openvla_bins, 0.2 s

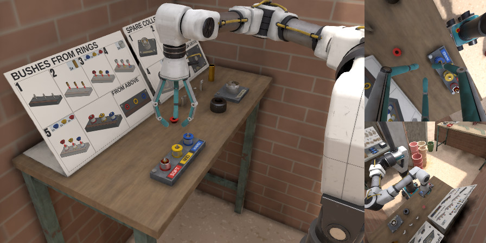R -21 -3 922, 0 84 54, -4 54 -84, 43, tips 0 -28 200, 24 14 199, -24 14 200. Base. Camera 573, 0 -84 -54

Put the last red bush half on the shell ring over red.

126 115 150 128 128 128 63 128 128 128 128 128 128 128 128 128 128 128 128
